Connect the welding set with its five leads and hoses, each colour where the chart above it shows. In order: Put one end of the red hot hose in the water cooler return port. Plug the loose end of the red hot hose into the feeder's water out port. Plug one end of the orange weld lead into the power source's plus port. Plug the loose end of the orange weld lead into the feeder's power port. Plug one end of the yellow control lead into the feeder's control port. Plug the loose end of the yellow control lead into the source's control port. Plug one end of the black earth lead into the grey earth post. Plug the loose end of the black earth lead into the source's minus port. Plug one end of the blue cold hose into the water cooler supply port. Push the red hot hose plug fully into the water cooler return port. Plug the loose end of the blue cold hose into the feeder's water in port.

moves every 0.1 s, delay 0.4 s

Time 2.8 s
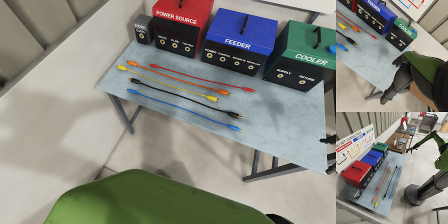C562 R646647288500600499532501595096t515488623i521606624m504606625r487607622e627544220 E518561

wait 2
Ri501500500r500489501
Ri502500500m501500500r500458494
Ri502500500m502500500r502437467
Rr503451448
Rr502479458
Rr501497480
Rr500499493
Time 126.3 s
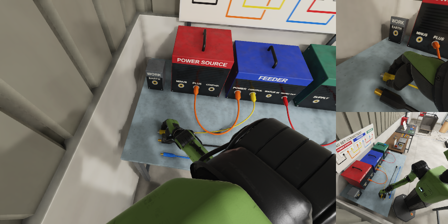C558 R495694343459591505503496600018t516529624i524562625m506562625r490541559e555632256 E467558

R504495498
hold
R499500500
hold
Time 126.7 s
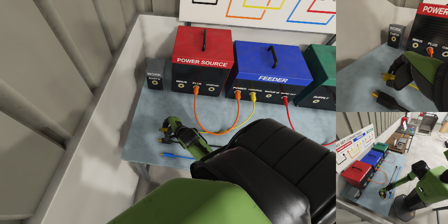C558 R498684342458591508501492600018t516529624i524562625m506562625r490542556e562630254 E467558

hold
R510498494497503501500
R522497488494506502500
R536495481491509502500
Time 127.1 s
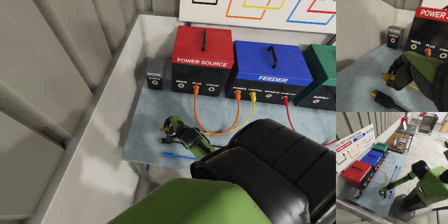C558 R499683342458591508501492600018t516529624i524562625m506562625r490543556e563630253 E467558

R544493476489512502500
R547492477488514501500
R543493483489515500500
R534495497491516500500
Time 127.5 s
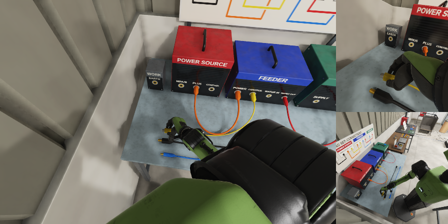C558 R504682339457590506506496600018t516529624i524562625m506562625r490543556e568628252 E467558

R525497510493518499500
R519498518495519499500
R516498522497519499500
R515498523498519499500
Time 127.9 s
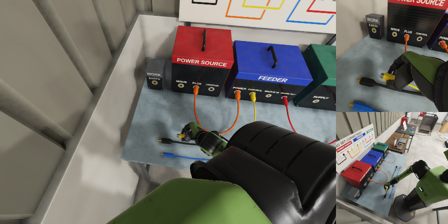C558 R522679330456590500525512596018t516529624i524562625m506562625r490543556e587616252 E467558

R515498523498519499500
R514498522498519499500
R513498522499519499500
R513498521499519499500
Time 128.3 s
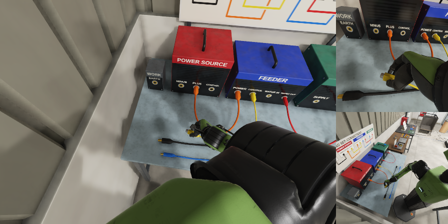C558 R532678336457590505550519584018t516529624i524562625m506562625r490543556e590613259 E467558

R513497521500519499500
R513498520500519500500
R514498520500519500500
R513498520500519500500
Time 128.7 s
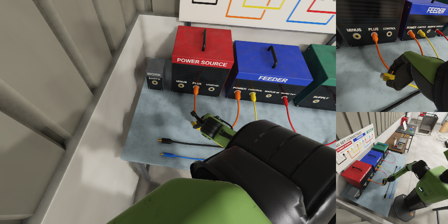C558 R539678346461591514572521566018t516529624i524562625m506562625r490543556e587616266 E467558

R513497520501519499500
R513498520501519500500
R513498520501519500500
R512498519501519500500
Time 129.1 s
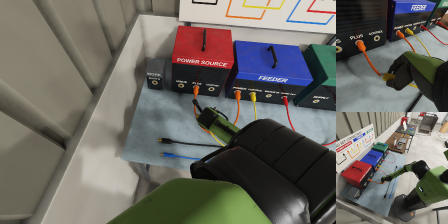C558 R545677354467591524588521543018t516529624i524562625m506562625r490543556e583618273 E467558

R513497519501519500500
R514498522501518500500
R515500526502517500500
R517504530503514500500
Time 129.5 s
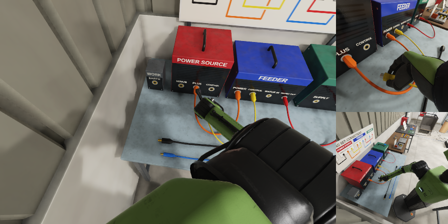C558 R550677363475591534596520517018t516529624i524562625m506562625r490543556e577620281 E467558

R519507532503509501500
R516507528502504501500
R511506520502501500500
R506502510501500500500
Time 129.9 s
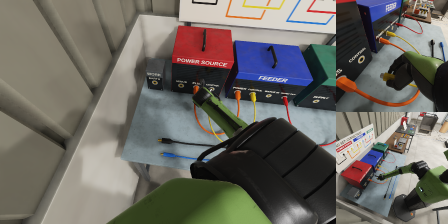C558 R556676373485590541597521491018t515529624i524562625m506562625r490543556e571621290 E467558

hold
hold
R500500499
R500500501
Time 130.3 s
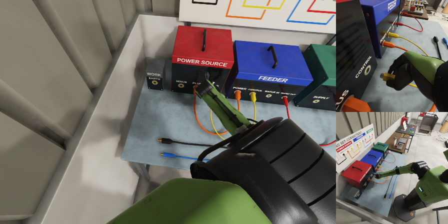C558 R563680384488588545596522483018t515529624i524562625m506562625r490543556e566619298 E467558

R501500506501500501500
R502499513502500501500
R503499518502501501500
R503499520502501502500
